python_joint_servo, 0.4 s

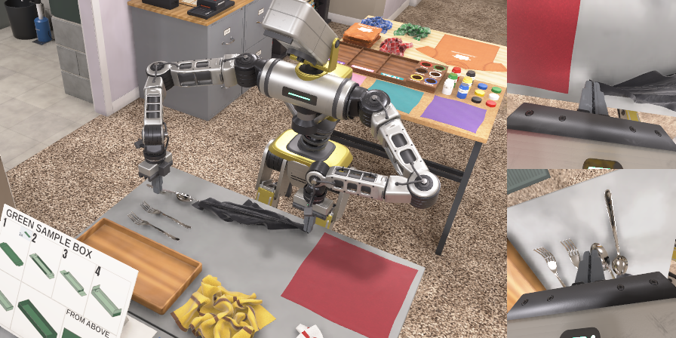R joints 71 65 -84 102 -100 81 -52, 422 -326 880, -1 0 -100, -100 1 1, 2. L joints 62 51 -90 132 62 -85 81, 288 156 852, 1 -2 -100, -1 -100 2, 2. Torso joints 432. Base. Camera 1433 566 1952, -71 -38 -59, -50 86 5
right.servo_j([1.241, 1.133, -1.475, 1.780, -1.747, 1.407, -0.902])
right.gripper.move(0.002)
left.servo_j([1.077, 0.894, -1.563, 2.306, 1.084, -1.480, 1.418])
left.gripper.move(0.002)
torso.move(0.432)
base.move(0.000, 0.000, 0.000)

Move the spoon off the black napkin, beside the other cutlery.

right.servo_j([1.239, 1.142, -1.472, 1.760, -1.744, 1.404, -0.931])
right.gripper.move(0.000)
left.servo_j([1.078, 0.894, -1.564, 2.306, 1.084, -1.482, 1.417])
left.gripper.move(0.000)
